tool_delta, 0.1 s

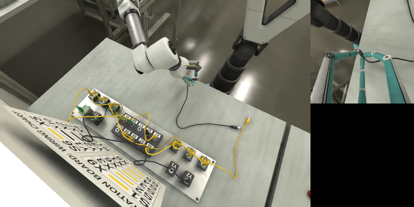R 167 596 436, 52 82 25, -63 56 -53, 15, tips 0 -22 199, 8 6 200, -8 5 200. Base. Camera 688, -2 89 46, 100 2 0

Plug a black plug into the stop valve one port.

R526514468482499487485t500500500i491498497m509498497 B500500500
